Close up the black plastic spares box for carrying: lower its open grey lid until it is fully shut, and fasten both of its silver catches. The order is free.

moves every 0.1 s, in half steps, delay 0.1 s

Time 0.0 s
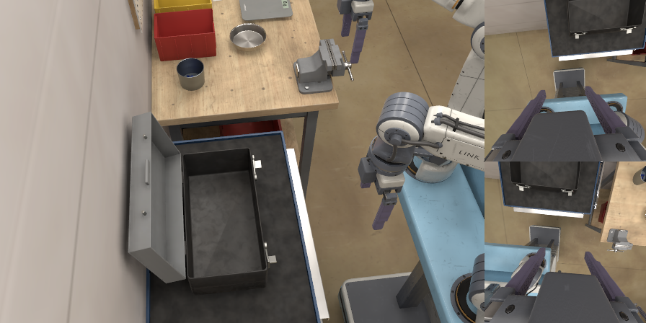C555 R558694465500600500490500599080e617653428 L557705367500600500489500599080e624652338

hold
R499500498
R496502498500502500500
R490504495498504501500
R480508491496508500497
R471512488494510502500
R461516484494514502500
R455518481492516503500
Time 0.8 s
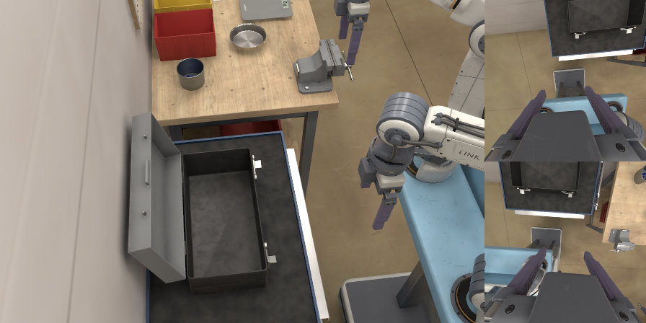C555 R555695464500600498493502600077e616652429 L557705367500600500489500599080e624652338

R447520477490520504495
R441524474489522505500
R434526471488524503500
R427528468488526503500
R422530467486528504494
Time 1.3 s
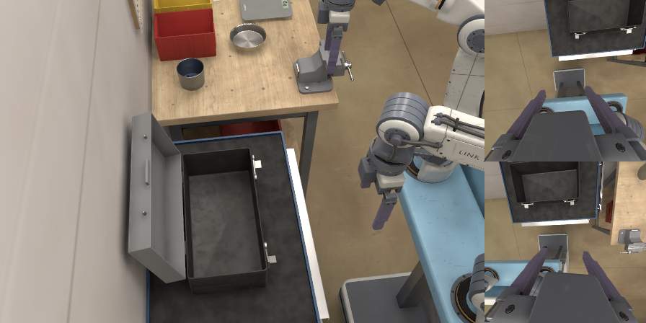C555 R545699460497600492506508600072e610652432 L557705367500600500489500599080e624652338

R414532465486532504500
R410536463484534505497
R404538461484534505500
R402538461483536506497
R399538460483536506500
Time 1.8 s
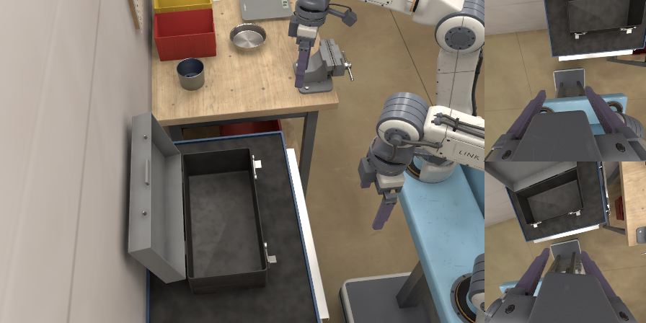C555 R528706453493598484526517595063e600654436 L557705367500600500489500599080e624652338

R395540458480538506496
R394540456480538506500
R391540456480538506496
R391540456483538506500
R391540456483540506497
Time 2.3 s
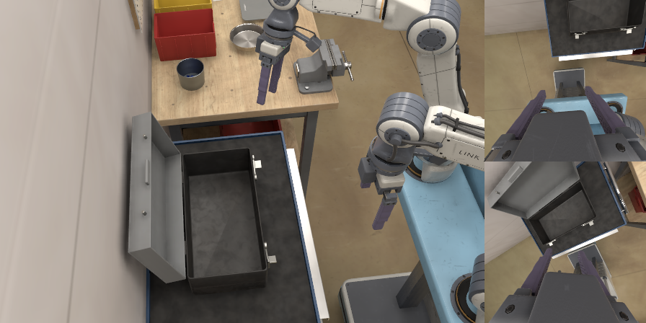C555 R505714444483595474550531581052e585658439 L557705367500600500489500599080e624652338

R392540457483540506500
R395540458481540507497
R396540460481538507500
R396538460481538507496
R397536461483536506500
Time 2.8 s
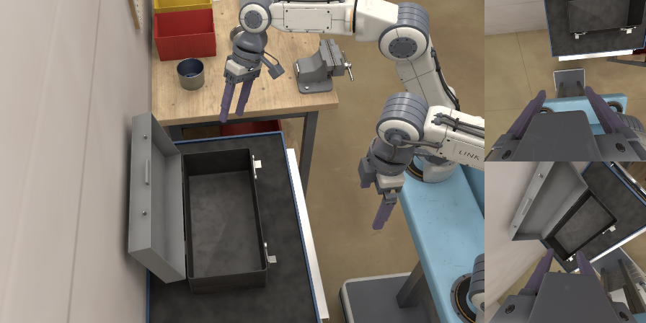C555 R486722436473591469566541563046e575662439 L557705367500600500489500599080e624652338

R400534462483536506500
R404534464484534505500
R409534465484534505495
R414532465484532505500
R417530467484530505500
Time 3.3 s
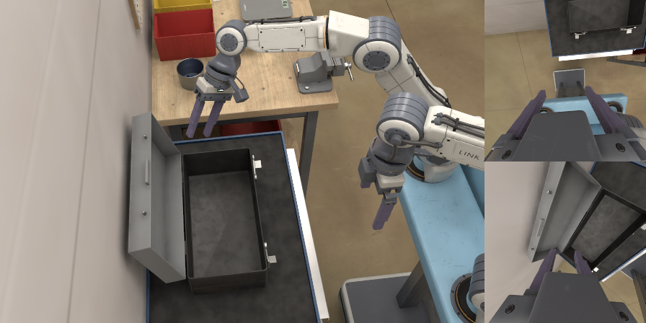C555 R465729429462586467578549538037e561671438 L557705367500600500489500599080e624652338

R424528470486528504500
R429526474489526505496
R436524477489522505500
R442520480490520504500
R452518483492518503500
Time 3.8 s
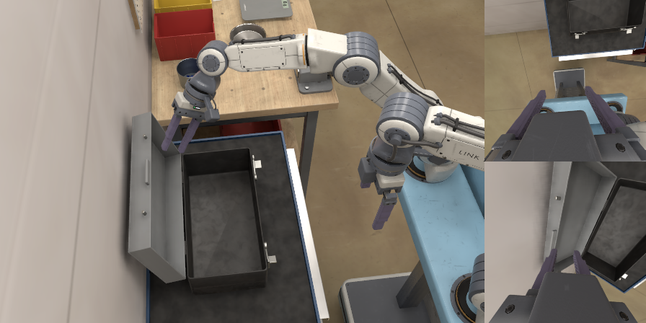C555 R452734423454583467582554520033e554677437 L557705367500600500489500599080e624652338

R460514485492514503500
R469510489495512503500
R479506492
R485504495
R492502498498502501500
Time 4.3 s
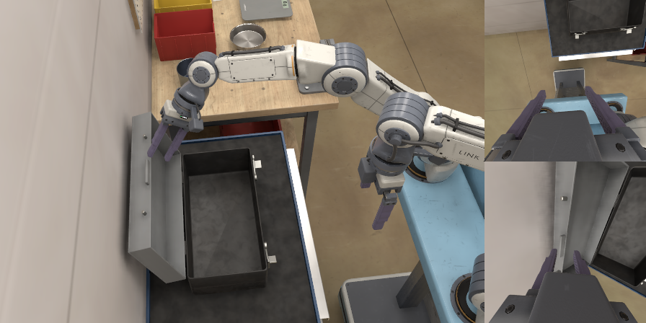C555 R444737421449580468583556509033e549683435 L557705367500600500489500599080e624652338

hold
hold
hold
R500500500
R499502498
R495506496
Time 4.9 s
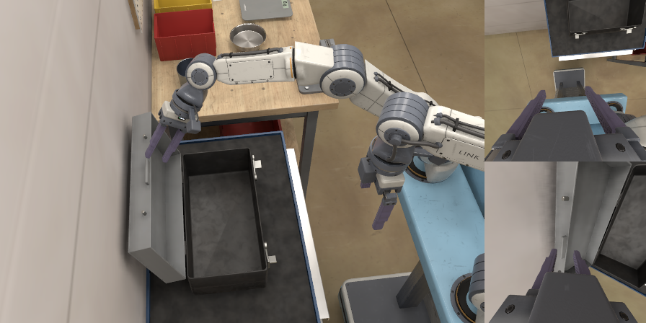C555 R443737420449580468582556509033e549683435 L557705367500600500489500599080e624652338

R491512494
R487520491
R484526489
R481530489
R478530488
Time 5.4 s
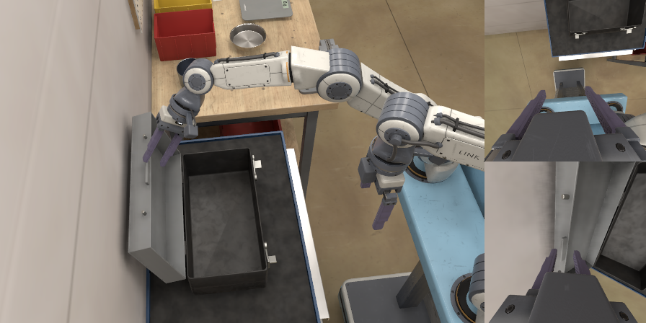C555 R441741419449580468582556509033e547685435 L557705367500600500489500599080e624652338

R477532486
R480528487
R481526489
R485520491
R488516493
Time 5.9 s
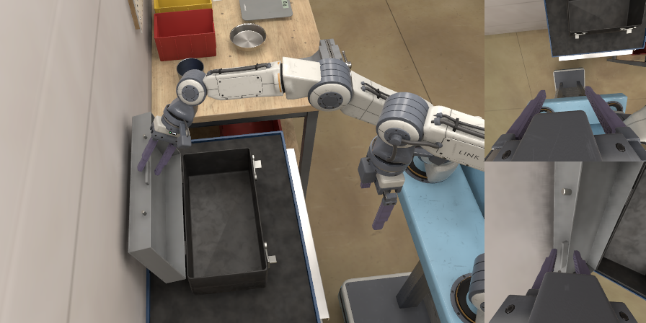C555 R437746417449580468582556509033e543691434 L557705367500600500489500599080e624652338

hold
hold
hold
R500500500500500500497
hold
